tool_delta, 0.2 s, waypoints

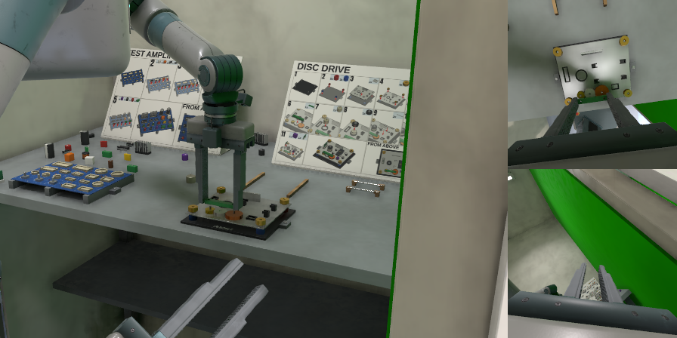R -8 343 620, 64 -46 61, 69 69 -21, 30. L -64 452 1161, -1 100 0, 90 1 -43, 69. Base. Camera 512, 0 31 95, 100 -1 0

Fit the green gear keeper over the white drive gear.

R500500500501500500500 L509500504499501500490 B500499500
